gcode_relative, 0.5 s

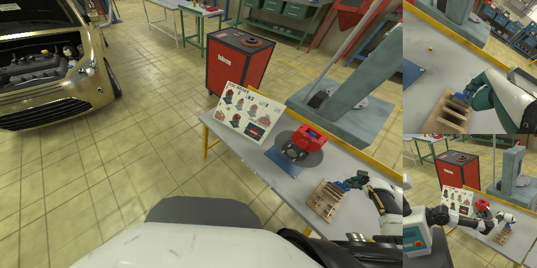R 303 -742 838, 12 11 -99, 66 -75 0, 1, tips 15 37 125, 24 53 126, 6 54 125, -10 41 66, -22 39 59. Base. Camera 63 -3 1553, 59 4 -80, 5 -100 0

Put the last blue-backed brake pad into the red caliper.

G91 G1 X-0.4 Y0.0 Z31.9 A0.0 B0.0 C0.0 S0.0
M100 (thumb) 1.0 8.5 -4.3
M100 (index) -1.5 -4.7 -1.7
M100 (middle) -0.9 -5.2 -1.9
M100 (ring) 0.1 -0.1 -3.7
M100 (little) 1.0 1.0 -2.8
